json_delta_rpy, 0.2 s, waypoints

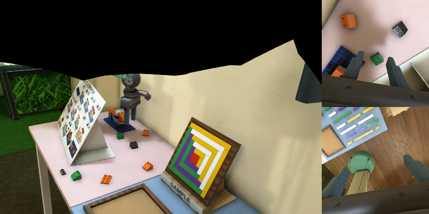R 600 -434 617, 0 0 -100, 0 -100 0, 110. L 745 533 104, 0 0 -100, -73 -68 0, 47. Base. Camera 423 -633 672, 35 86 -38, 93 -35 6

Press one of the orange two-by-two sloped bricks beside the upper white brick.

{"right": {"position": {"x": -0.3, "y": -0.1, "z": -0.1}, "rotation": {"roll": 0.0, "pitch": -0.1, "yaw": 0.0}}, "left": {"position": {"x": 1.1, "y": -59.1, "z": -7.2}, "rotation": {"roll": 0.0, "pitch": 0.0, "yaw": 18.2}}, "base": {"forward": 0.0, "left": 0.1, "turn_left": 0.0}}
